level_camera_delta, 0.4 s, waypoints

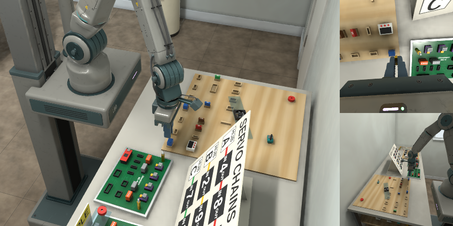R -1 907 913, 1 100 0, -32 0 -95, 6. Base. Camera 1835, 0 67 74, 100 0 0

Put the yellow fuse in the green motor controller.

R421519459499503501494 B500500500
